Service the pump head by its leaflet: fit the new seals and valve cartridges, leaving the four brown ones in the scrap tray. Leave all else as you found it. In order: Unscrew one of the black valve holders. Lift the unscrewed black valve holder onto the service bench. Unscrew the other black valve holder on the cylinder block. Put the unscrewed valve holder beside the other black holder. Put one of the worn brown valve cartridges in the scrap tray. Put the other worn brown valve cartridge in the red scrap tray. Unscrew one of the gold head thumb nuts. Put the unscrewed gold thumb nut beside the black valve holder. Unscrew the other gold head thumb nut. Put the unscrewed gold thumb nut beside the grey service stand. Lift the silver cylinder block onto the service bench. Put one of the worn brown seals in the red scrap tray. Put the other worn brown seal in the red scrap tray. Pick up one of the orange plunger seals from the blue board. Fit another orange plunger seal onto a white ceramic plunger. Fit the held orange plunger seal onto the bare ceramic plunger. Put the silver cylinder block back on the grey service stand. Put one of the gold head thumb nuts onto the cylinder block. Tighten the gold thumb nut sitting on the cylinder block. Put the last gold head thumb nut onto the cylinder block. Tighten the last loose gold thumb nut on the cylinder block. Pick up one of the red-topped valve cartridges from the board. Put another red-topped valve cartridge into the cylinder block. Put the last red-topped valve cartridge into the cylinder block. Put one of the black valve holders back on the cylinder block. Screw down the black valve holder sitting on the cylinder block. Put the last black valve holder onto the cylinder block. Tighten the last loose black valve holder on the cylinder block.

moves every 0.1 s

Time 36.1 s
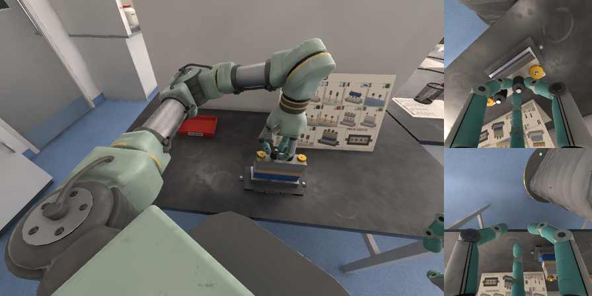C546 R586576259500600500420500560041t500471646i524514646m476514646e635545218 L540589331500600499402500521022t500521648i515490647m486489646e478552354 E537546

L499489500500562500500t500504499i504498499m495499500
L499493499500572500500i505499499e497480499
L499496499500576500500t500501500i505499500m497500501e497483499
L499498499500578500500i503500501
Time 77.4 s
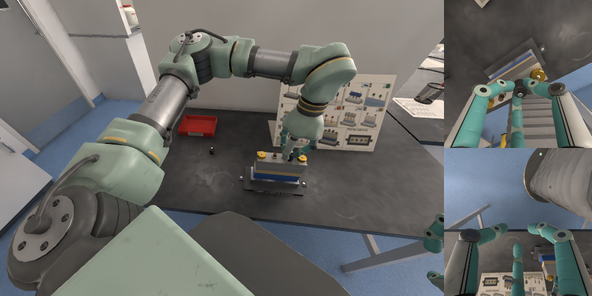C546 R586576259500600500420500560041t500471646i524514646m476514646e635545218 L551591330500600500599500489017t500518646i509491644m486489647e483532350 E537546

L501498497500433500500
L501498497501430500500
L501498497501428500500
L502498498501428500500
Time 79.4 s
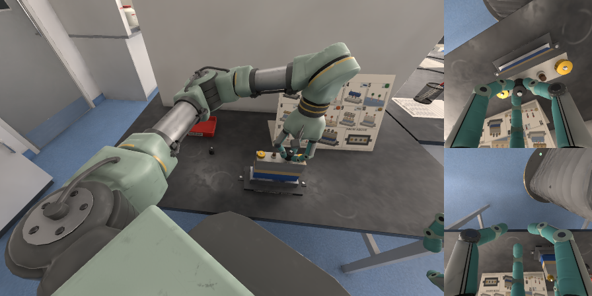C546 R586576259500600500420500560041t500471646i524514646m476514646e634545219 L551590329500600499400500505017t500518646i511491646m487489646e488552352 E537546

L498498503501502500500t500493497i498502499m507508496
L498498504501505500500t500501500i499500500m500501500
L498493504501516499500t500502500i501499500m498500500e500496500
L498488503501528499500t500503500i502499500m497500500e499489500
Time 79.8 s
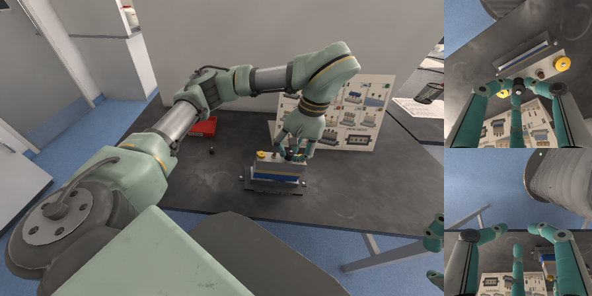C546 R586576259500600500420500560041t500471646i524514646m476514646e635545218 L551590330500600499401500514022t500520647i514490647m486488647e488552351 E537546

L498487502500547500500t500503500i502499499m496499500
L499489500500562500500t500503500m496498500
L499493499500572500500i500501498
L498496499500576500500
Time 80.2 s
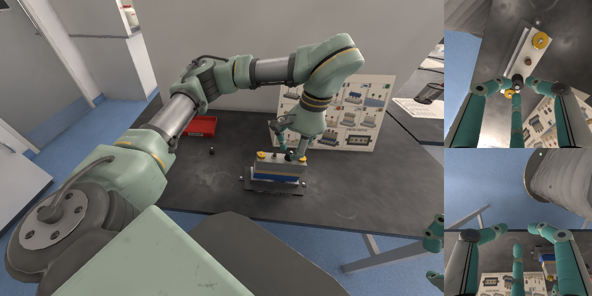C546 R586576259500600500420500560041t500471646i524514646m476514646e635545218 L551587330500600500431500572027t500523647i516489645m482486647e487546351 E537546

L498498499500578500500i501500500
L498499499500579500500i503499501m499501500
L499499499500579500500i504499501m498501500
L499499499500579500500m498502500e498486498
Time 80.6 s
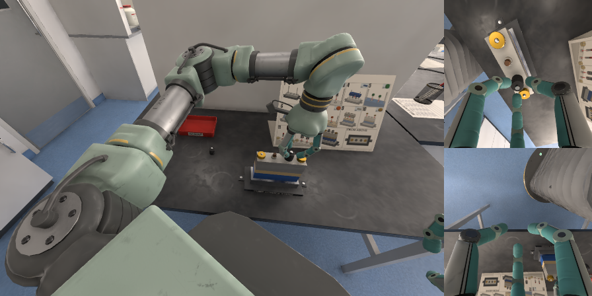C546 R586576259500600500420500560041t500471646i524514646m476514646e635545218 L551587330499600500511500599030t500523647i518488646m481487647e485539351 E537546

L499498499500579499500
L499498499500579500500
L499498500500579500500
L499499500500579500500
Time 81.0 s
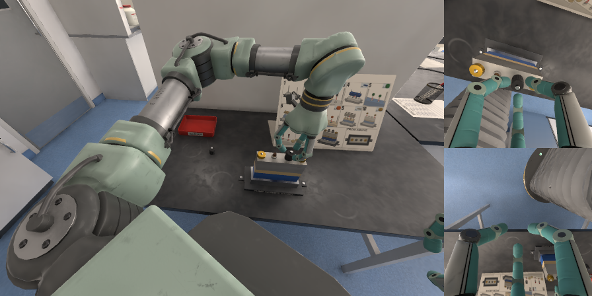C546 R586576259500600500420500560041t500471646i524514646m476514646e635545218 L551586330499600501584500555031t500523647i520488646m480488647e484534350 E537546

L498499500500579500500
L498498500499578500500
L498498499499578500500
L499498499500579500500
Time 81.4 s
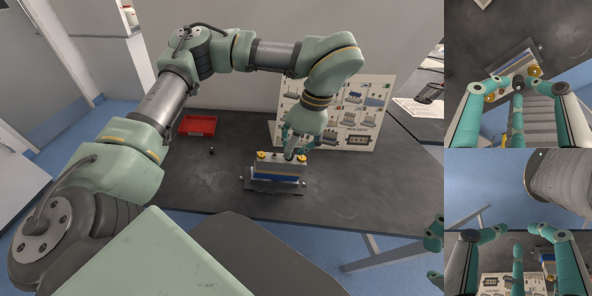C546 R586576259500600500420500560041t500471646i524514646m476514646e635545218 L551586330500600500596500471031t500523647i520488646m480488647e483529349 E537546

L499499499500579499500
L499499500500579499500e500494498
L499499500500579500500
L499499500500579500500
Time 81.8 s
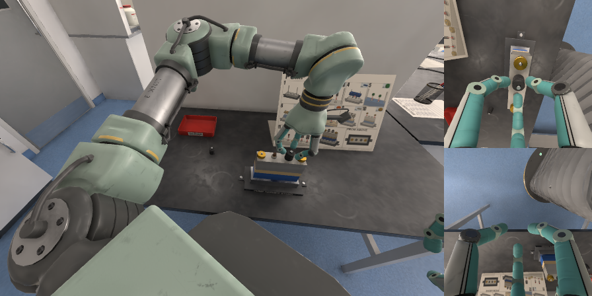C546 R586576259500600500420500560041t500471646i524514646m476514646e635545218 L551586330500600500539500408031t500523647i520488646m480488647e483526348 E537546

L499501499500579500500
L498503499500579500500
L498505499500579500500
L498505500500575500500
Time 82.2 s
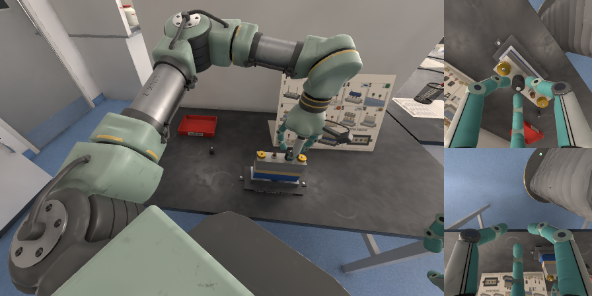C546 R586576259500600500420500560041t500471646i524514646m476514646e635545218 L551588330500600500454500411031t500523647i520488646m480488647e483523347 E537546

L498504500500555500500
hold
L499500499
hold
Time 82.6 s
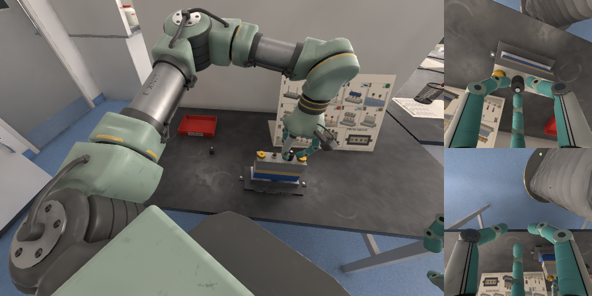C546 R586576259500600500420500560041t500471646i524514646m476514646e635545218 L551589330500600500425500434031t500523647i520488646m480488647e483523347 E537546

L499499499500501500500
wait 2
L499499500500498500500t500495500i497502500m504503500
L500499500500496500500
L500499500500494500500t500495500m504503500
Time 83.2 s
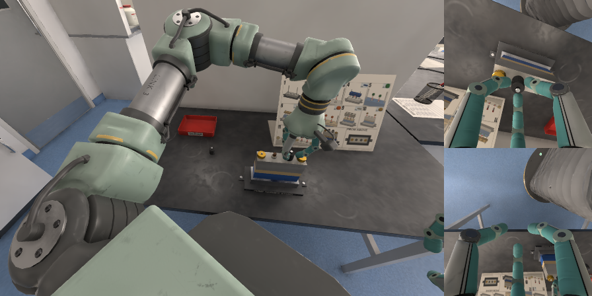C546 R586576259500600500420500560041t500471646i524514646m476514646e635545218 L551589330500600500426500433025t500520647i518489646m482490647e483523347 E537546

L500498499500492500500i497502500m505502500
L500498499500481500500t500500499i497502501m505502500
L499498499500467500500i497502501m505502500
L499499499500449500500t500497499i498501499m503502499
